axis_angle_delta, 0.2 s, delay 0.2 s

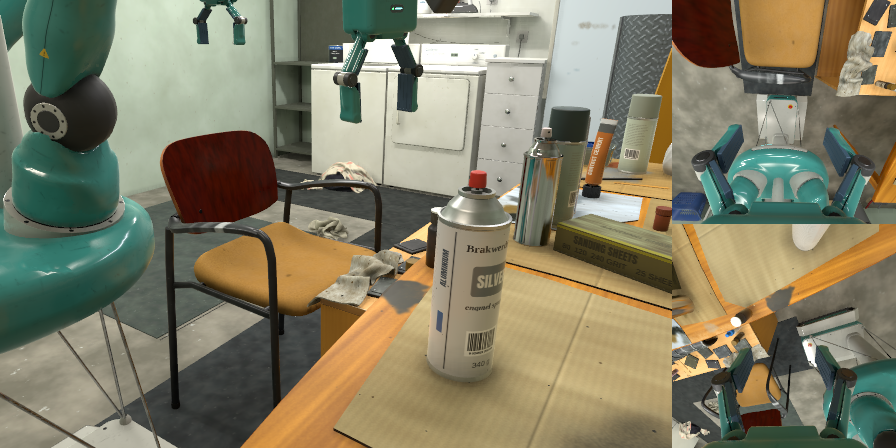R 217 -571 1011, 7 -1 -100, -95 31 -7, 77. L 527 -8 1078, 0 0 -100, 0 -100 0, 96. Camera -330 -864 1087, 79 51 -33, 55 -84 1

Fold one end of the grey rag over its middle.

right position: 5.5 6.7 -1.0; rotation: -0.07 -0.40 0.91 6.2; gripper: 6.8
left position: 0.0 0.0 0.0
